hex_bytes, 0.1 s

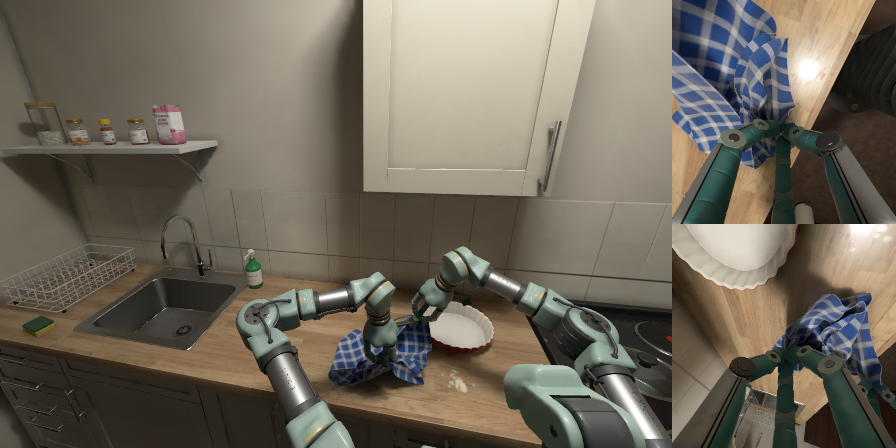R 241 611 775, -30 90 32, -63 7 -77, 0, tips 0 -5 148, 8 6 147, -4 4 148. L 110 660 646, 11 99 8, 60 -1 -80, 4, tips 0 6 147, 11 -6 147, -9 -7 147. Camera 786, -1 37 93, 100 3 0

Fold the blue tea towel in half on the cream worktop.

81D84D71D8268027F0EE18008008008008008008008008007A377B7177FA89272AFC4800800800800800800800800800
